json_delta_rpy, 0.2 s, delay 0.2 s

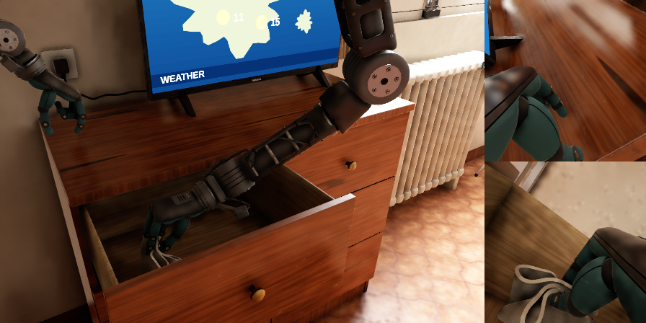R -11 59 743, -21 49 -84, -35 77 54, 0, tips 18 34 125, 16 54 126, 6 44 63, -10 43 56. L 223 280 916, -9 15 -98, -45 87 18, 28, tips 15 -17 125, 15 -77 126, 6 -43 74, -10 -40 66. Base. Camera -633 -86 1278, 88 -5 -48, -6 -100 0

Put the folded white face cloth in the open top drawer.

{"right": {"position": {"x": 2.9, "y": -4.9, "z": -21.6}}}
